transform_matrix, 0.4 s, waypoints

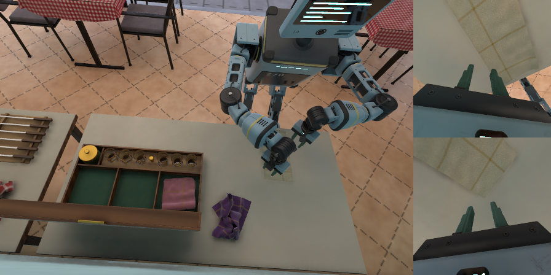R 638 -102 91, 2 5 -100, 69 72 5, 38. L 481 49 96, 5 -2 -100, -71 -71 -2, 38. Base. Camera 1032 -432 1022, -50 3 -86, -5 100 6
right matrix: -0.720 0.693 0.023 0.638 0.694 0.719 0.050 -0.102 0.018 0.052 -0.998 0.091; gripper: 0.038
left matrix: 0.706 -0.707 0.047 0.481 -0.707 -0.707 -0.019 0.049 0.047 -0.020 -0.999 0.096; gripper: 0.038
base: 0.000 0.000 0.000

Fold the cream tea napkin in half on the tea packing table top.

right matrix: -0.344 0.939 0.007 0.638 0.938 0.343 0.058 -0.098 0.052 0.027 -0.998 0.082
left matrix: 0.291 -0.956 0.020 0.558 -0.955 -0.292 -0.056 0.049 0.059 -0.002 -0.998 0.084
